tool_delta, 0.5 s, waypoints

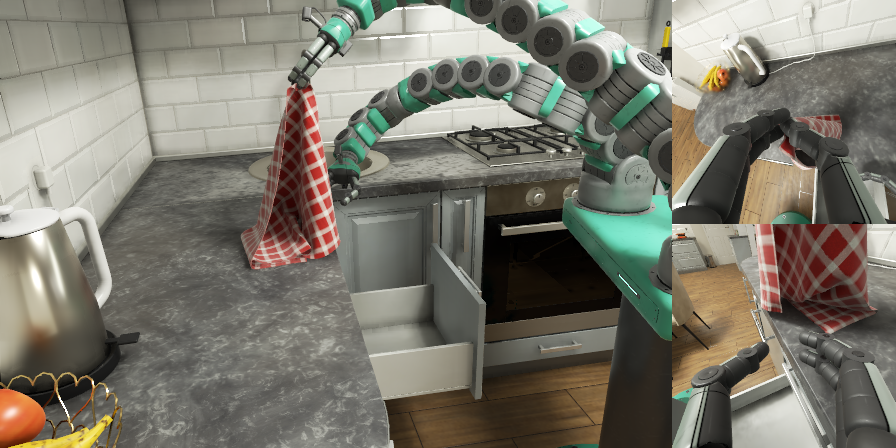R -28 419 1259, -23 37 -90, -97 0 24, 32, tips 0 -25 145, 12 24 147, -12 24 147. L -83 104 1117, -64 64 -43, -25 36 90, 0, tips 0 4 146, 12 -1 147, -12 -7 149. Camera 1324, -2 36 93, 100 6 0

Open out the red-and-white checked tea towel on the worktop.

R500500500500500500499t500500501i500500500m500500500 L500500500t500487494i500509496m500514494
